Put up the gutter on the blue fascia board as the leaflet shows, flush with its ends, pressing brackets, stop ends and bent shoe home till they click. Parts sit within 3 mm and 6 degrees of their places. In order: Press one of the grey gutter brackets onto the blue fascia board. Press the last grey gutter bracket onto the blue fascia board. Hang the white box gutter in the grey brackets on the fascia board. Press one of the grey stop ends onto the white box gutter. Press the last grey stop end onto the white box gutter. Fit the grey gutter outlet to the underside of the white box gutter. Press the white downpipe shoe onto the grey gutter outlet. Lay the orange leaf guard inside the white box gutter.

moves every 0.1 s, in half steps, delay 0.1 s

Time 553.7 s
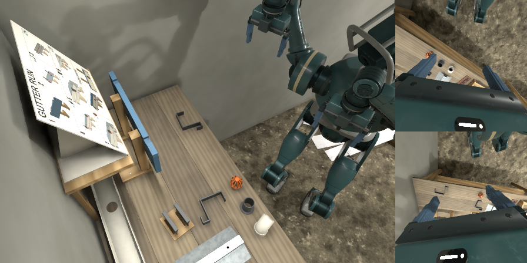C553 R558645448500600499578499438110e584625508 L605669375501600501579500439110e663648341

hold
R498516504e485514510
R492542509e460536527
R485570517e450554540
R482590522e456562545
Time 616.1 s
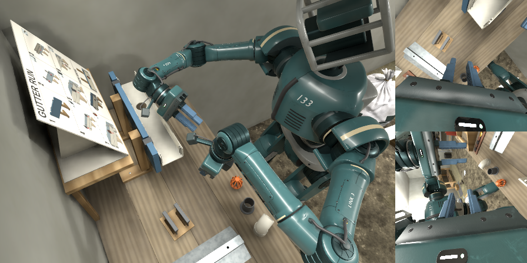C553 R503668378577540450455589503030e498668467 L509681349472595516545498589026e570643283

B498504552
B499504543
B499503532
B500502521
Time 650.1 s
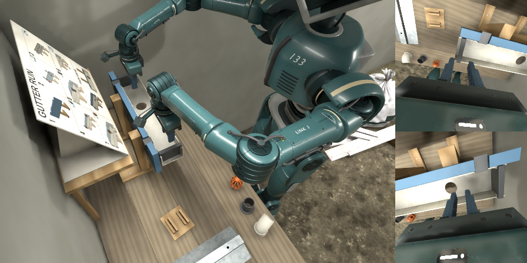C553 R438689449493600497452499588020e496628503 L478677379499600501451499587032e530621325

hold
L525514493500504497532
L550532483501510492500
L577546475502514486500
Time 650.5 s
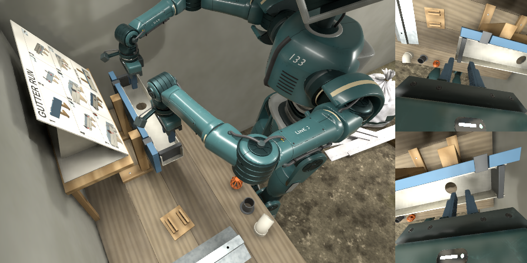C553 R438689449493600497452500588020e496628503 L480677379500600501452499587038e531621324

L590554472501516482500
L597558471501518482500
L596558470502518480500
L595562468502520480500
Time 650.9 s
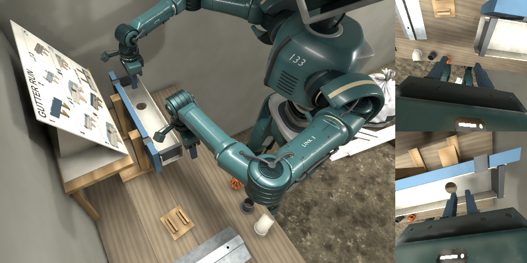C553 R438689449493600497452500588020e496628503 L497688373511599501462503592064e538626314

L591564466503518482500
L589566465503518482500
L587566464505518481500
L585568463505518481500e539528472
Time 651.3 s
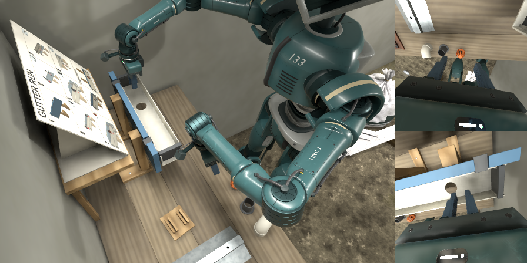C553 R438689449493600497452500588020e496628503 L517702366524597501475505597064e546634306

L584568461505518481500
L584570461505518481500
L581570461506516482500
L578570463506516482500
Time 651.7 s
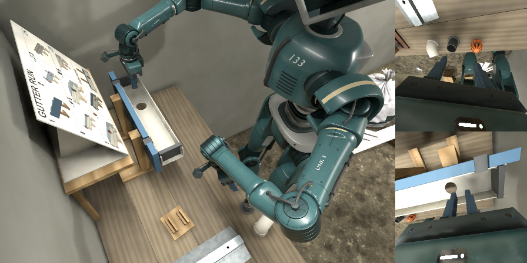C553 R438689449493600497453500588020e496628503 L535716358538593500489504599064e555640300

L574568467505516483500
L553564476503512488500
L530556486502506493500
L511534494
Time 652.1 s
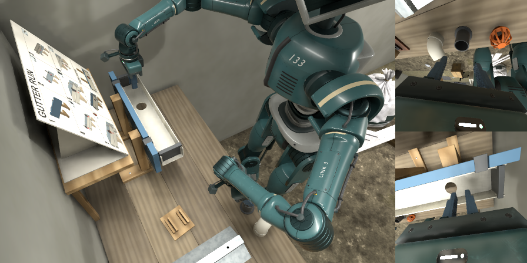C553 R438689449493600497452500588020e496628503 L550731352548588499500501600064e561647298

L504512499
hold
L500500500
hold
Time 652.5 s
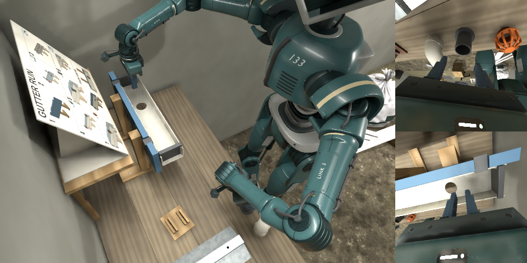C553 R438689449493600497453500588020e496628503 L551735351549587499501500600064e561649298

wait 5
L501498502
hold
hold
hold
L502520499
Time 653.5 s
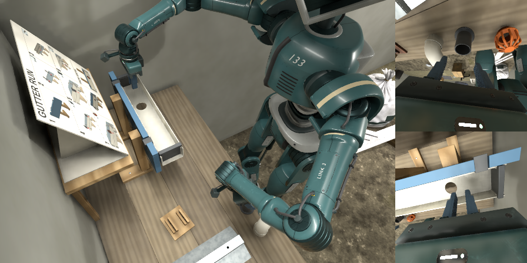C553 R438689449493600497452500588020e496628503 L551735351549587499501500600064e561649298

L503540500
L503550500500502497500e484522515
L500552500e482522516
L498550501
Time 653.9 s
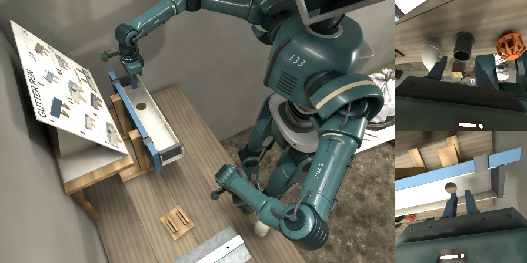C553 R438689449493600497452499588020e496628503 L552741351549587499501500600064e559652300

L498542501
L500524500
hold
hold
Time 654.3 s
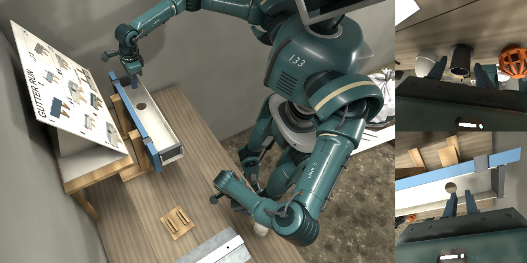C553 R438689449493600497452500588020e496629503 L552750351550587499501500600064e557656303

L500500500501500502460
L499500498500500500460
L500500500500500500460
L500500500500500500460
